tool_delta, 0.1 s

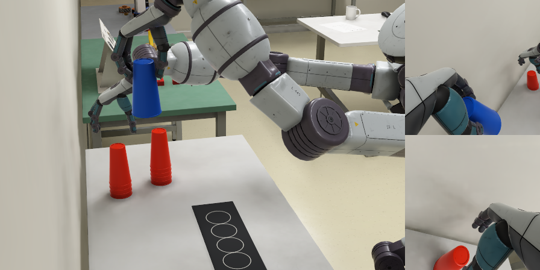R -301 716 1756, 0 100 0, -99 0 10, 102, tips 21 -3 153, 30 119 155, 6 119 154. L -151 406 1366, 0 100 0, 98 0 -21, 51, tips 21 -20 153, 30 -92 154, 6 -92 155. Base. Camera 964, -1 39 92, 100 2 0

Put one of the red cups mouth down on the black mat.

R500499516500500500490t500506500i500494500m500493500 L500500500500500500485t500495500i500502500m500502500 B500500500
